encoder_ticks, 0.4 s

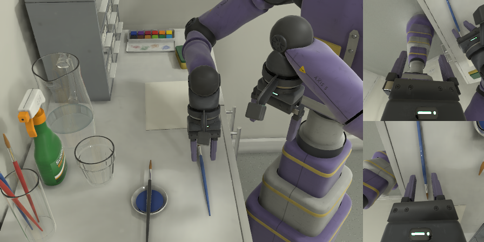R joints 19 48 -36 121 48 -83 0, 303 -151 40, 17 19 -97, 73 -68 0, 32. L joints 75 12 -66 114 79 -115 96, 277 -16 199, 0 0 -100, 0 -100 0, 68. Torso joints 378. Camera 769 208 660, -55 -51 -66, -68 74 0
2265,2599,1637,3427,2590,1100,2047,32,2898,2185,1297,3350,2949,736,3138,68,378

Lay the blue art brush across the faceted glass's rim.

2246,2586,1619,3378,2564,1149,2017,32,2898,2185,1297,3349,2949,736,3138,68,378
